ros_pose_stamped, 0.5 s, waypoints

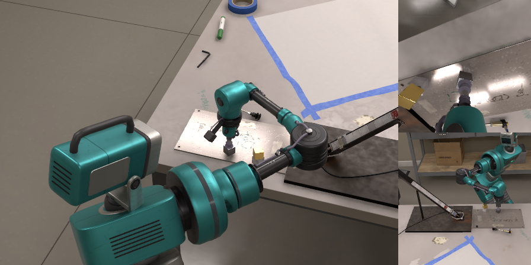R 358 -416 27, 0 0 -100, 77 64 0, 0. Camera -880 264 1333, 68 -32 -66, -44 -90 -2
pose: {position: {x: 0.3578, y: -0.4157, z: 0.0266}, orientation: {x: -0.423, y: -0.906, z: 0.001, w: 0.001}}
gripper: {position: 0.0000}

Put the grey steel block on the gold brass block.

pose: {position: {x: 0.3452, y: -0.4246, z: 0.0676}, orientation: {x: -0.417, y: -0.909, z: -0.003, w: -0.001}}
